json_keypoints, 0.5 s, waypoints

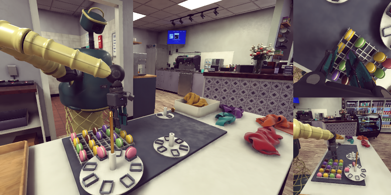R 670 -195 896, 9 1 -100, 15 -99 0, 33. Camera 1190 -568 1180, -66 71 -24, 73 68 2
{"arm": {"points": [659.3, -196.8, 1015.2, 665.8, -168.9, 895.7, 673.6, -221.4, 895.7]}}

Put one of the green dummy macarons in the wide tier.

{"arm": {"points": [612.7, -172.2, 1007.1, 629.1, -148.4, 887.6, 620.6, -200.8, 887.9]}}
